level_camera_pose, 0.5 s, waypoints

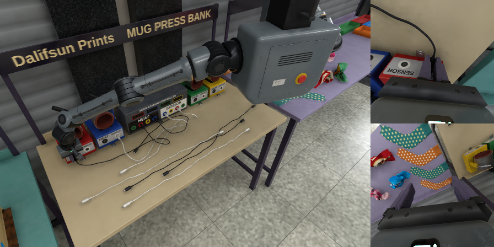R 551 428 1464, 0 100 0, -95 0 -30, 94. L -537 881 740, -15 97 20, -80 0 -60, 13. Base. Camera 1730, 0 66 75, 100 0 0
R638607616500600500405500470094 L366720435485597520420500440013 B500500500

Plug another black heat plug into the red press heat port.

L364720437485597521420500439000
